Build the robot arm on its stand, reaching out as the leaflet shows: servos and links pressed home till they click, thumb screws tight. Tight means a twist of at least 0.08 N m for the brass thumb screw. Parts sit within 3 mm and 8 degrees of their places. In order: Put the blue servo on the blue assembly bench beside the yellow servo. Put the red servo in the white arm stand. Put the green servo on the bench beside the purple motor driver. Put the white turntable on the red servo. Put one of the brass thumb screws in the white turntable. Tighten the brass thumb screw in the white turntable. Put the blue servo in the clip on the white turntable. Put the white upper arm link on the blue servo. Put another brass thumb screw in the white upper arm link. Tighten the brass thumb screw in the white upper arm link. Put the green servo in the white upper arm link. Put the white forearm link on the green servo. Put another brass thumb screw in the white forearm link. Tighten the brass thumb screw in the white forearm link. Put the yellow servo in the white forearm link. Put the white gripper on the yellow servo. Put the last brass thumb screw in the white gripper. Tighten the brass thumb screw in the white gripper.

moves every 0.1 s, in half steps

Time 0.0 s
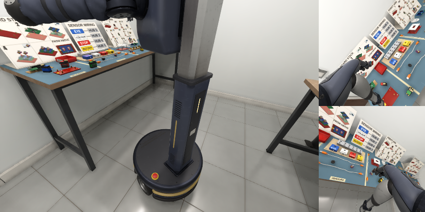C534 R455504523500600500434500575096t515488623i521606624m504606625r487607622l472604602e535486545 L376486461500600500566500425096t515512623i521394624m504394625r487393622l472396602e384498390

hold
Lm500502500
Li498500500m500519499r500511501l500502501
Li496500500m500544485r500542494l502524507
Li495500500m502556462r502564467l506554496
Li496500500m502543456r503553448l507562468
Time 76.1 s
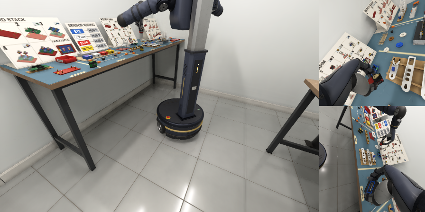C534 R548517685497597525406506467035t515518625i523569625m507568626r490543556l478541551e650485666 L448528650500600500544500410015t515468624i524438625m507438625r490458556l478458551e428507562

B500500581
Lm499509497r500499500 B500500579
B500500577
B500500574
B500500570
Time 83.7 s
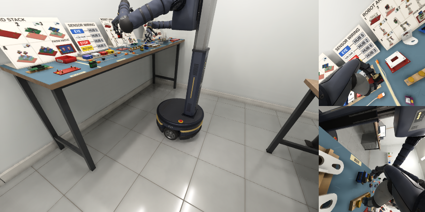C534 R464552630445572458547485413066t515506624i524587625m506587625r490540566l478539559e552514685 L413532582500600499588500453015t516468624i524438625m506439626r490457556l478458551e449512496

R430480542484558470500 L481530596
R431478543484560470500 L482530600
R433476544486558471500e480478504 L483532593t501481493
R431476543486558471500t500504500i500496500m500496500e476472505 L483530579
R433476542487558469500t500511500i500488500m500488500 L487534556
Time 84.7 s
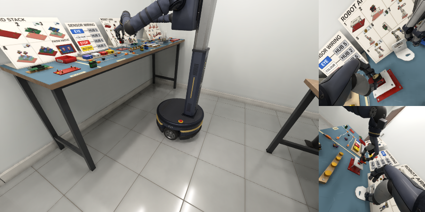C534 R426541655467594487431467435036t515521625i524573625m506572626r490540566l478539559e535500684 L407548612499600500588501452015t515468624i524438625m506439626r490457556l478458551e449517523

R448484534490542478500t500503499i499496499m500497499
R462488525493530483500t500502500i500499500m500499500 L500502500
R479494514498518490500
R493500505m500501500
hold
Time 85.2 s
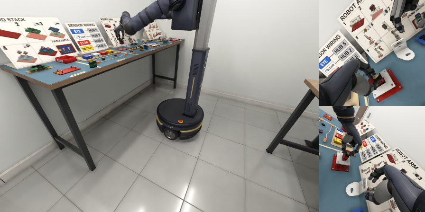C534 R418539660477597488414474456033t515522624i524571625m506570625r490540566l478539559e527493681 L406548612499600500588501452015t515468624i524438625m506439626r490457556l478458551e449517523

hold
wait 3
L501498499
R501500499
hold
hold
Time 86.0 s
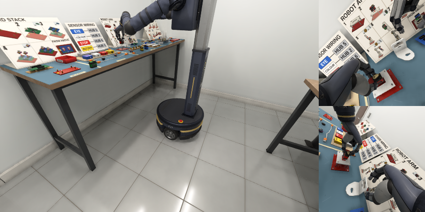C534 R418539660477597489414474456033t515522625i524571625m506571625r490540566l478539559e527494681 L407548612499600500588501452015t515468624i524438625m506439626r490457556l478458551e449517523

hold
L501504499
L503510500500502500500
L503510500
L501506499
L499506499
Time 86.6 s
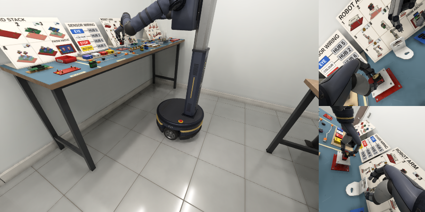C534 R418539660477597489414474456033t515522625i524571625m506571625r490540566l478539559e527494681 L407550612499600500587501451015t515468624i524438625m506439626r490457556l478458551e450518523

L500506500
L501504499
L501502499
hold
hold
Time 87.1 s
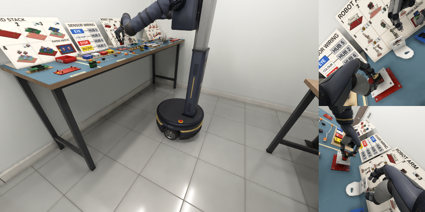C534 R418539660477597489414474456033t515522625i524571625m506571625r490540566l478539559e527494681 L407551612499600500587501451015t515468624i524438625m506439626r490457556l478458551e450518523

L500502500
L501504501
L503504500
L501502499
hold
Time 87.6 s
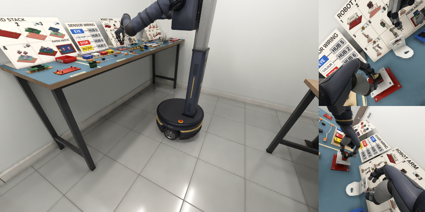C534 R418539660477597489414474456033t515522625i524571625m506571625r490540566l478539559e527494681 L407552612499600500587501451015t515468624i524438625m506439626r490457556l478458551e450519523

hold
L500504500t500486496i499508498m500508497
L500508500499500499500t499489497i499506498m500506497
L501512501t499491498i499505499m500505498
L501514501t499493498i500504499m499504498
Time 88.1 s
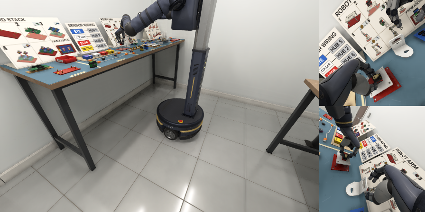C534 R418539660477597489414474456033t515522625i524571625m506571625r490540566l478539559e527494681 L407554612500600500587500451016t515469624i524438626m507439625r490457556l478458551e450519523

L501512499t499494498i500503499m499503498
L501506499t499495499i500503499m500503499r500500501l501501501
L501506499i500502499m500503499r500501502l501501502
L501508499t499496499m500502499
Lt500498500i500501500m500501500r500500499l500499500
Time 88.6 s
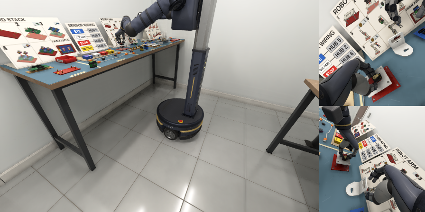C534 R418539660477597489414474456033t515522625i524571625m506571625r490540566l478539559e527494681 L407556612500600500587500451017t515469624i524437626m506438626r490458558l479459553e451520523

Lt500501500i500499500m500499500l500500499
Lt500503500i500498500m500498500l500500499
Lt500504500i500497500m500497500l500500499
Lt500505500i500496500m500496500
Lt500508500i499493500m500493500r500502503l500500503
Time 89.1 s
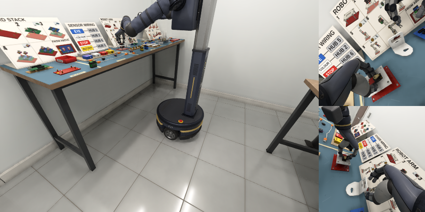C534 R418539660477597489414474456033t515522625i524571625m506571625r490540566l478539559e527494681 L407556612500600500587500451023t515472624i524434626m506434626r490458556l478458551e451520523

Lt500508500i499493500m500493500r500502506l500501503
Lt500507500i499494500r500500505l501502506
Lm500497500r500500503
L499498499r500500502l500500503
L499482499504500498500t500501500i500498500r500501504l500501503e493488493
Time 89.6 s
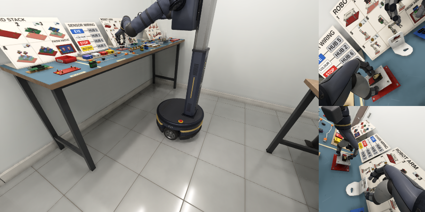C534 R418539660477597489414474456033t515522625i524571625m506571625r490540566l478539559e527494681 L407556611500600500587500451037t515480624i523427625m506428625r490459562l478460557e451520523

L497464497508498497500t501491499i500504499m500504499
L497466492512498492500t502477495i499511498m500511497r499500500l501500499
L497482492515498489500t500498500i500503500m500503500r500500501l500500501
L495494493512498492500t499500501i501502501m500503501r500500501
Lt499504502i501501501m500502501
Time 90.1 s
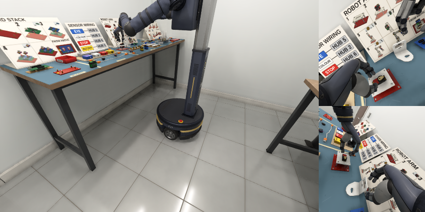C534 R418539660477597489414474456034t515522625i524571625m506571625r490540566l478539559e527493681 L406550610506599511588500453024t515472624i524433625m506433625r490460566l478461560e450519518

L500502500t500500501i501504500m500504500
L501504501t500497500i500505500m500505500
L501506501t500496500i500505500m500504500
L501510501i500505500m500504500
L500510500t500497500i500505500m500505500
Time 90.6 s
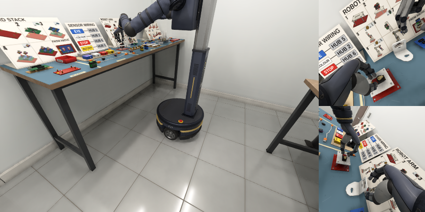C534 R418539660477597489414474456034t515522625i524571625m506571625r490540566l478539559e527493681 L406552611506599511588500453012t515467624i524440625m506440625r490460566l478461560e451520518

L500510500t500497500i500505500m500504500
L501510499t500497500m500504500
L501510499t500497500m500502500
L501512499t500497500
L503512500t500494498i499505498m500503499r500500499l501500499
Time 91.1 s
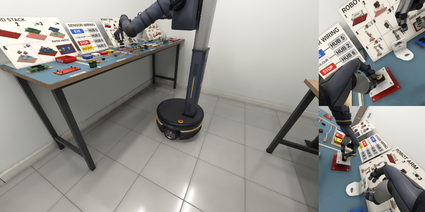C534 R418539660477597489414474456034t515522625i524571625m506571625r490540566l478539559e527493681 L406553611505599511588501453004t515463624i524443626m506445625r490460566l478461560e451520518

L503514500t500493497i499505498r500500498l501500497
Lt501494497i499506498m500503498r500500497
Lt501495498m500502499r500500497
Lm499502499r500500497l500500498
Lt500496499i498506498m499502499l500499498
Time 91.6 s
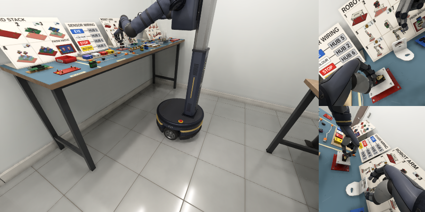C534 R418539660477597489414474456034t515522625i524571625m506571625r490540566l478539559e527493681 L406554611505599512588501453000t516456621i524445625m506447623r490460562l479461556e451521518

Lt500495499m500503499r500499498l500499498
L506504497t500495498i498507497m500503499r500499498l500499498
L504480490t501494497m500504498r500499498l500499498
L502454474t501494497i499509497r499499497l500499498
L498448439497500500500t501494497m500505498l500499498
L495464404496498502500t501493498r500499498l500499498
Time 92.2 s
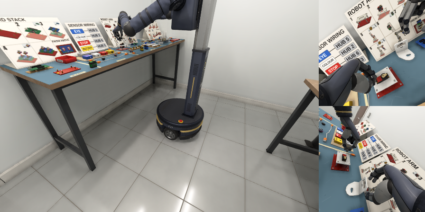C534 R418539660477597489414474456034t515522625i524571625m506571625r490540566l478539559e527493681 L406547604506599510588500453000t516455621i523447624m506449623r490458558l478459553e450518513

L493486388t499507504i500497501m500496503r500501508l501502507
L489498384t499507503i500498501m500496502r500501506l500502505e512482395
L487500386497500500500t499510502i500494501m500492502l500501504
L489498384t499515501i501487501m500486501r500500502l500500502
L490500383497500500500t500517500i500483500m500483500r500500502
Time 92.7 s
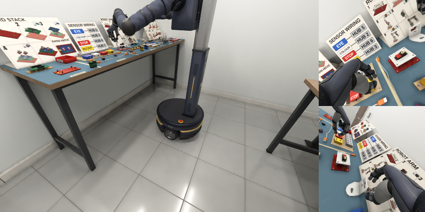C534 R418539660477597489414474456034t515522625i524571625m506571625r490540566l478539559e527494681 L403545572504600508589500454009t515466624i524441626m506441625r490459564l478460558e454514484

L493500380496498502500i500486500m500486500
L492500377t500508500
L491502379497500500500i500497500
L490502383497500500500
L490502386497500500500
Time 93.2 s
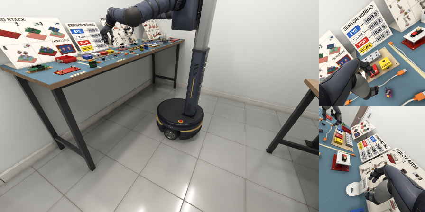C534 R418539660477597489414474456034t515522625i524571625m506571625r490540566l478539559e527494681 L401545539503600506589500455037t515480624i524427626m506427625r490459565l479461559e467499458

L490502386
L490500386497498500500
L491500384496498502500
L493502383
L491502384499498501500
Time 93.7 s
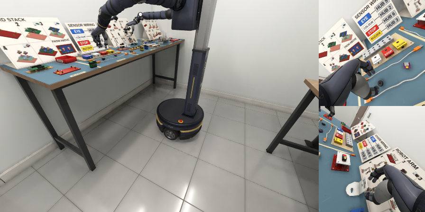C534 R418539660477597489414474456034t515522625i524571625m506571625r490540566l478539559e527494681 L399546510502600503589500455037t515480624i524427626m506427625r490459565l479461559e478473445

L491502384499498501500e528434490
L491500384497500500500
L490498386496500502500
L492504390
L494510403499498501500
